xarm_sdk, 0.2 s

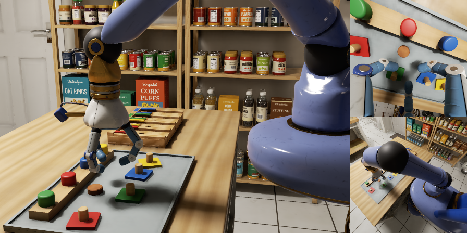R 515 204 63, 0 0 -100, -19 -98 0, 43, tips 0 -32 134, 25 14 133, -25 14 133. Base. Camera 227 916 384, 19 -94 -27, -98 -20 0
arm.set_servo_cartesian([514.7, 204.1, 62.6, 179.9, -0.2, -10.9])
arm.set_gripper_position(259)
arm.move_thumb(0.0, -31.8, 134.5)
arm.move_index(24.6, 14.4, 132.6)
arm.move_middle(-24.8, 14.4, 132.6)
base.move(0.0, 0.0, 0.0)

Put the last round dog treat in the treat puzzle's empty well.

arm.set_servo_cartesian([522.6, 211.0, 60.3, 179.9, -0.2, -16.9])
arm.set_gripper_position(242)
arm.move_thumb(0.0, -30.0, 131.6)
arm.move_index(23.6, 14.4, 132.6)
arm.move_middle(-23.8, 14.4, 132.6)
